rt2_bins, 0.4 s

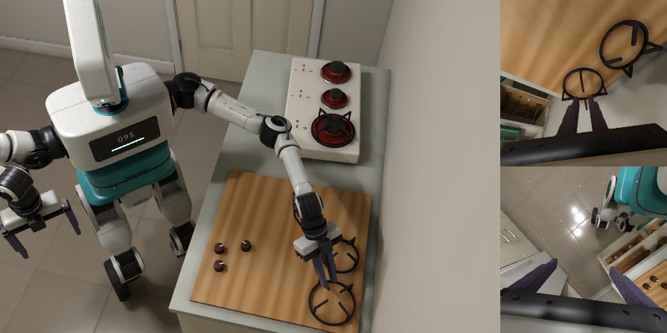R 330 -291 283, 0 0 -100, 0 100 0, 128. L 728 336 111, 50 2 -87, -4 100 0, 22. Base. Camera 1138 -163 1452, -52 30 -80, 50 87 0

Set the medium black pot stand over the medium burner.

0 128 128 128 128 128 128 0 130 129 111 127 129 126 212 128 128 128
